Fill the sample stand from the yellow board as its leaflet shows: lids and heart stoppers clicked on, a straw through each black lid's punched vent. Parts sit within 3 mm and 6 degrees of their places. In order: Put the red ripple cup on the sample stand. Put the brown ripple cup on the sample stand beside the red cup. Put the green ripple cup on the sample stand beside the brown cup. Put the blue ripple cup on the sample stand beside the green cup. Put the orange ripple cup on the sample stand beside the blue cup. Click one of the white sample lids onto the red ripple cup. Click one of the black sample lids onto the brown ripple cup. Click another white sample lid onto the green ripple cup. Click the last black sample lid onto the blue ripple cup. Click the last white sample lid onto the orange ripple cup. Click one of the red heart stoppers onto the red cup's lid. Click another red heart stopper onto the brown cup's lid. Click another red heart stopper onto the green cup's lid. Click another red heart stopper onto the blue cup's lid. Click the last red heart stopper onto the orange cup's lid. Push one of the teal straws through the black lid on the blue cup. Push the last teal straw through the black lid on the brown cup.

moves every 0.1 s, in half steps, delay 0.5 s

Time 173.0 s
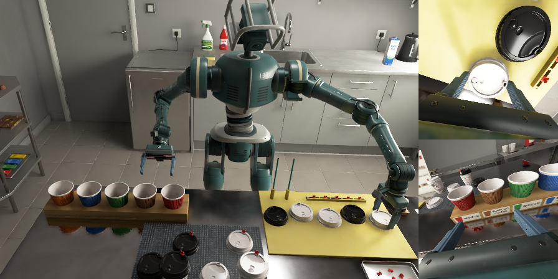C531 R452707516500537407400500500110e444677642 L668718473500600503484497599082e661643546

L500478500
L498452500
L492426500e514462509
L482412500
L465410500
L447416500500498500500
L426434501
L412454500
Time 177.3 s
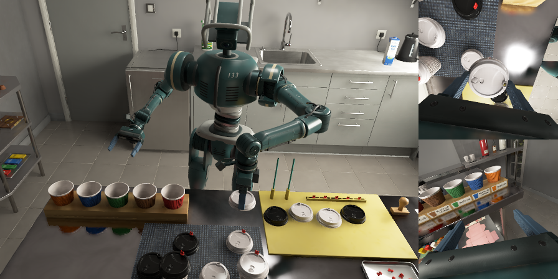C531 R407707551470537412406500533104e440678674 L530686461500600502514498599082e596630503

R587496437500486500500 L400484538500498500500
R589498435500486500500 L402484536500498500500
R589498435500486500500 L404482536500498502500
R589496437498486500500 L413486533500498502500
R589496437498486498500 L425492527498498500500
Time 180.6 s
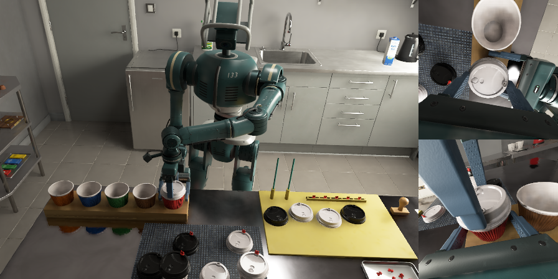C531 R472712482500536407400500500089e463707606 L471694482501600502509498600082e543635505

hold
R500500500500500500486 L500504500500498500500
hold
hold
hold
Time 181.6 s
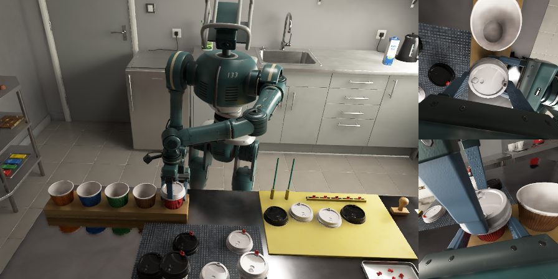C531 R471712482500536407400500500069e462707606 L471696483500600502508498600082e543636505

L500514498
R500502502502500500492 L500520498
L500526498
L502532498
L502536498
L502538500
L502538498
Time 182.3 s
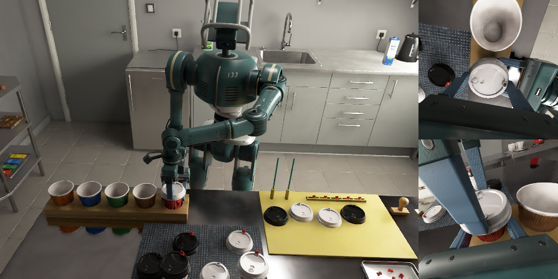C531 R471712482500536407400500500064e462707606 L471696483500600502508498600082e543636505

R500502500500500500500
hold
R500502500500500500514 L502536498
L502528498
L502516498
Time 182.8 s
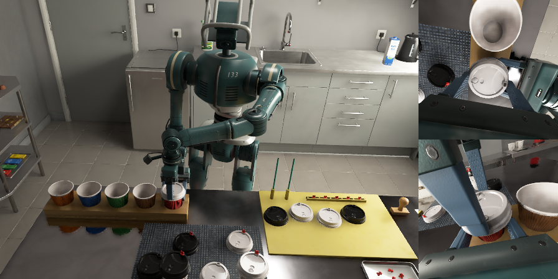C531 R471712482500537407400500500063e462707606 L470697483500600502508498600082e543636505

R500500498500500500490 L502506498
L502498498
L502492500
R500500498500500500517 L502488500
L500490500
hold
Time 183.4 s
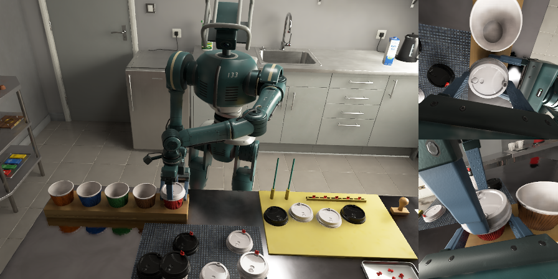C531 R471712483500537407400500500077e462707606 L470697483500600502508498600082e543636505

L500500500
hold
L500500500
hold
hold
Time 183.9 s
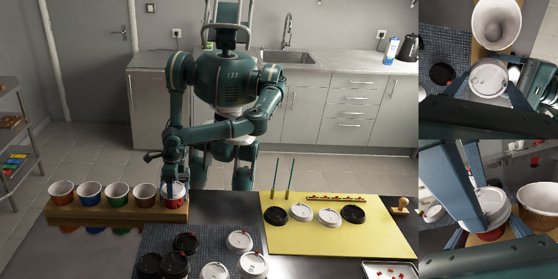C531 R472712482500537407400500500084e462707606 L471695482500600502508498600082e544635505

R500500504
R501498524
R500494546
R499482559
R501474560
R502478546
R501486528
R499492512
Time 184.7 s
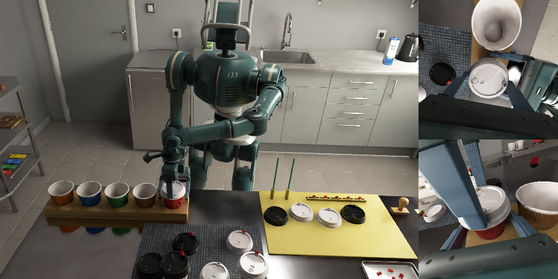C531 R472712485500537407400500500089e462707608 L471695482500600502508498600082e543635505

hold
hold
hold
hold
L500506500
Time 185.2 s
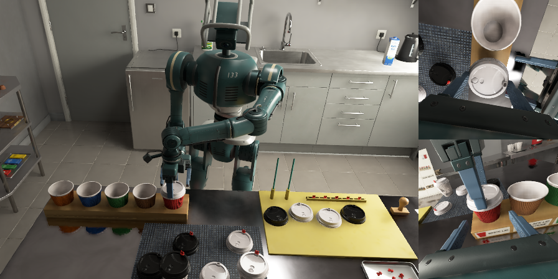C531 R472706498500537407400500500089e462708620 L471695482500600502508498600082e543635505

L500512500500500500514
L500510500500500500512
L500502500
hold
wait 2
R497500523500502500500 L506478499
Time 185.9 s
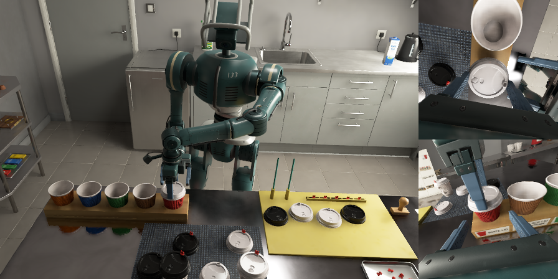C531 R472706498500537407400500500089e462708620 L471696482501600502508498600086e543636505

R487500546e488496548 L514460498500500500505
R461502561500506500500e473492562 L538460499
R435504564502510500500e466486569 L563476500
R419502562502512500500e462480569 L586490497
R413500561502512500500 L600498498502498500500
R411502561502514500500 L607500499
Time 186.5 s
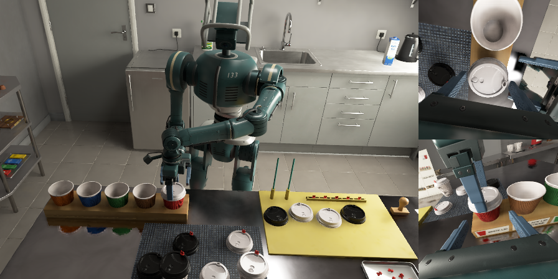C531 R471706500500537407400500500089e462708622 L471695482500600502508498600094e544635505

R411502563500514502500 L609500499e604490495
R411504563500514502500 L608502497500498498503
R411504563500514500500 L608502497
R413502563500514500500 L608502497502498500494
R413502563500514500500 L608500497502498500500
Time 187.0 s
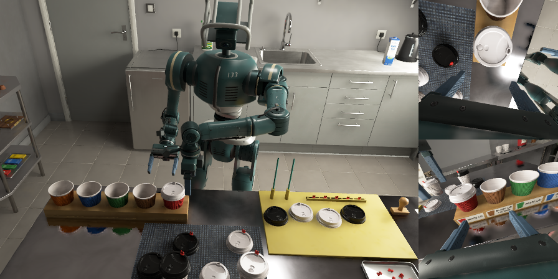C531 R454706517492538408400500509089e452703640 L490689482500600502507498600099e564631500

R411502565498514502500 L607500499
R413502565498514502500 L607500499
R422502556498512500500 L606500497500498500500
R435502546498510500500 L608500497
R454502532500508502500 L608500497502498498500
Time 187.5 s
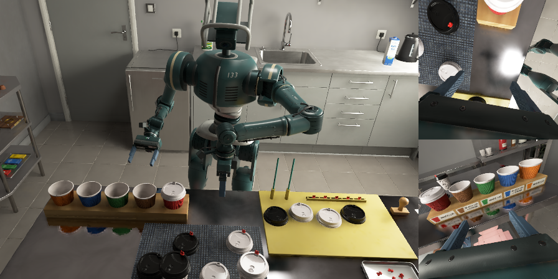C531 R429707535481539410402500521089e443692659 L519689481500600502506498600101e593630502

R472500520500506502500 L606500497502498498500
R487500510 L606500497
R496500502 L607500499500498500500
L607500499
L606500497500498498500
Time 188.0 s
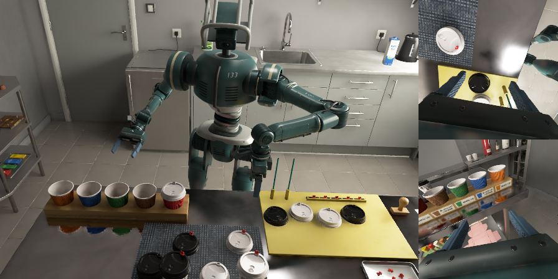C531 R407707551471537412405500532089e439678673 L549689481500600502504498600096e618631514

L606500497
L606502497500498500500
L606502497
L607500499500498498500
L607500499500498498500
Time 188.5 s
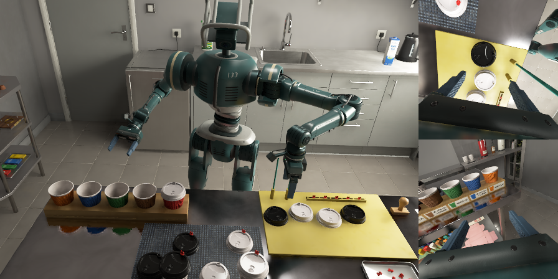C531 R404707553468537413406500534089e440676674 L579689480500600502503498600096e636631532

L606500497500498500500
Re500500500 L608500497500498500500e510506529
L606502497
L590516497500498498500
L570536499
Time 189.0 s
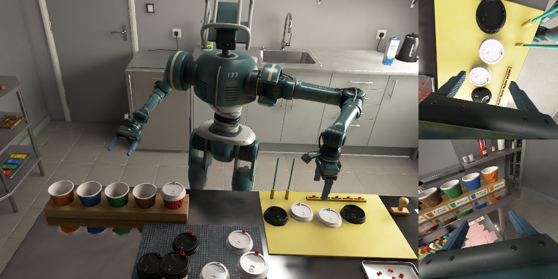C531 R404707553468537413406499534089e440677674 L608689480500600502501498600096e644630548

L544556499
L522566499
L506552499
L500532500
L500514500
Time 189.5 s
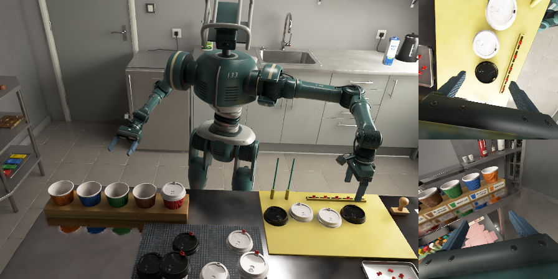C531 R404707553468537413406500534089e440677674 L637690479500600502500498600096e647631555

L500504500
hold
hold
hold
hold
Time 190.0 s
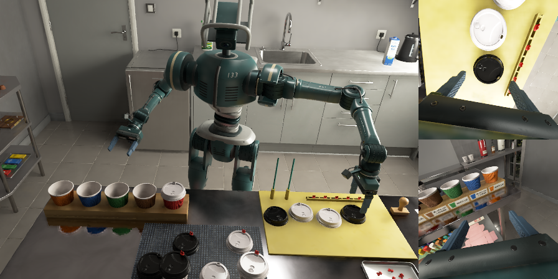C531 R404707553468537413406499534089e440677674 L643704479501600503499497600096e646631553

hold
L500510500500506500500
L500520500500516500500
L502530502500524500500
L502534502500526500500
L502536500500522500500
L500534500500516500500
L500530500500508500500
